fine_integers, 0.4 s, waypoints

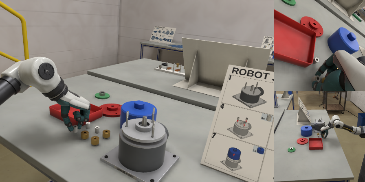R 483 -387 30, 0 0 -100, 97 -26 0, 4, tips 15 32 124, 16 58 126, 7 44 69, -10 41 62, -21 40 56. Base. Camera 79 -900 387, 77 54 -33, 60 -80 8
48266,-38677,3039,-24946,-19072,17,366,1514,3212,12430,1582,5786,12557,656,4369,6927,-967,4076,6165,-2146,3974,5598,0,0,0

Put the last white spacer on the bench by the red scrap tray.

48403,-38729,3065,-24944,-19072,14,8,1616,3925,12221,1676,5222,12343,648,4371,7064,-968,4080,6270,-2125,3977,5616,-3,-3,-5
